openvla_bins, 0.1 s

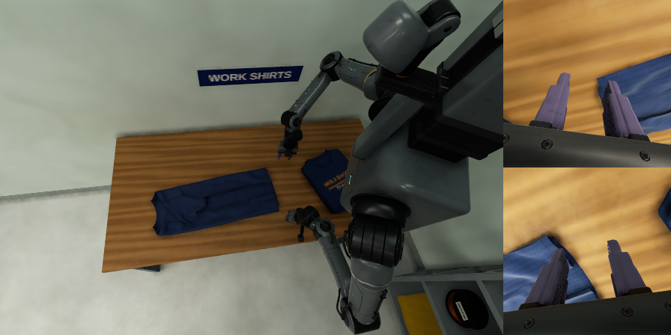R 178 -60 1300, -9 44 89, 99 8 6, 47. L 195 258 1158, -18 28 94, -94 -33 -8, 39. Base. Camera 1271, 8 -44 -89

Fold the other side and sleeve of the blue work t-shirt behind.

123 132 130 128 127 123 126 126 121 132 128 129 118 104 128 128 128
